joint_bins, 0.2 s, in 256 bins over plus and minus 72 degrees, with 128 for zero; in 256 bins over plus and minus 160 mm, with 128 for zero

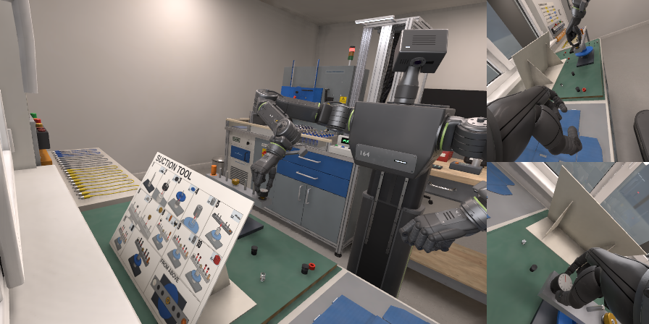R joints 105 56 -116 123 52 -64 82, 501 -198 981, -1 1 -100, 100 -4 -1, 15, tips 12 20 104, 14 59 105, 6 37 53, -8 34 48, -18 34 43. L joints 67 71 -72 113 107 -57 -17, 440 211 982, -21 -15 -96, -57 82 0, 17, tips 14 -19 90, 14 -60 92, 5 -37 62, -8 -34 55, -18 -33 50. Torso joints 739. Base. Camera 1056 289 1273, -66 -70 -27, -74 67 8

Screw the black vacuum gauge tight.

136 112 119 122 140 111 166 0 128 128 128 128 128 128 128 128 128 128 128 128 128 128 128 128 128 128 128 128 128 128 55 128 128 128 128 128 128 128 128 128 128 128 128 128 128 128 129 128 128 128
